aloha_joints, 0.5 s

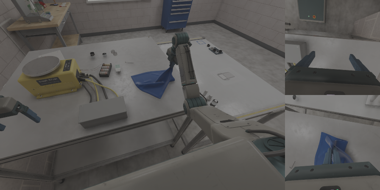R joints 45 18 82 11 -112 -112, 715 -405 1023, 26 -9 -96, -93 -29 -22, 4. L joints -26 143 124 123 -40 31, 450 378 1090, 0 0 -100, 0 100 0, 110. Torso joints 783. Camera 129 -21 1490, 62 -18 -76, -28 -96 0
[-0.455, 2.489, 2.157, 2.142, -0.705, 0.545, 1.00, 0.786, 0.309, 1.434, 0.190, -1.951, -1.953, 0.04, 0.783]

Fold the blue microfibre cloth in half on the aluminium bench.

[-0.457, 2.489, 2.155, 2.144, -0.705, 0.543, 1.00, 0.606, 0.473, 1.757, 0.519, -1.918, -1.569, 0.00, 0.783]
